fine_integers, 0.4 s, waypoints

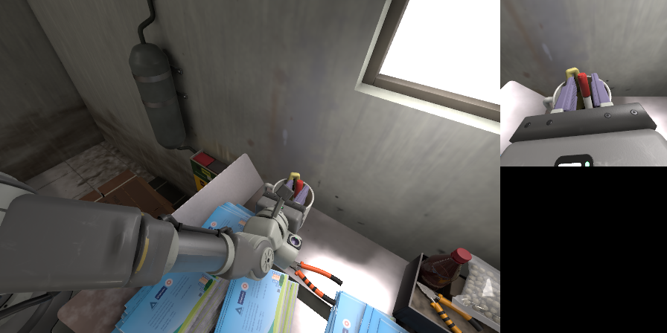R 700 128 960, 63 75 -21, 78 -62 9, 30. Camera 538 -207 1399, 10 69 -71, 99 -13 1
70049,12775,96043,-18838,-9907,-15892,2978

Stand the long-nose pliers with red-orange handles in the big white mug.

68051,9549,102158,-19008,-10611,-15615,6878
